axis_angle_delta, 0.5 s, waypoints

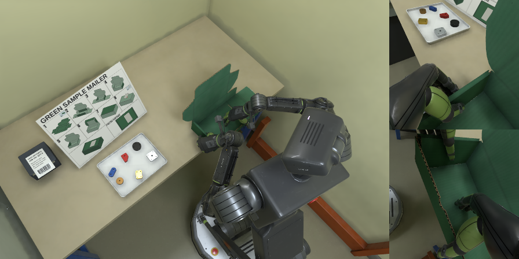R 386 -118 33, -17 -23 -96, 63 72 -29, 96, tips 16 -8 123, 21 106 124, 4 105 125, -13 107 121, -28 103 103. L 407 73 38, 57 -22 -79, -4 -97 24, 16, tips 16 -21 124, 20 -53 126, 3 -51 127, -13 -49 123, -28 -63 109. Base. Camera -31 475 1280, 35 -28 -89, -48 -87 8

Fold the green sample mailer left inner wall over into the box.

right position: -0.5 0.0 -1.2; rotation: -0.40 0.87 0.29 3.4; gripper: 9.6; thumb: -0.1 0.1 0.0; index: 0.0 0.0 0.0; middle: 0.6 2.2 -0.5; ring: 0.0 0.0 0.0; little: 0.0 0.1 -0.1
left position: 0.2 -0.9 0.2; rotation: -0.52 -0.28 -0.81 1.1; gripper: 0.1; thumb: 0.0 -2.4 -0.7; index: -0.1 2.3 -1.1; middle: 0.2 2.0 -1.2; ring: 0.0 0.3 -0.1; little: 0.0 -0.2 0.0
base: 0.0 0.0 0.0
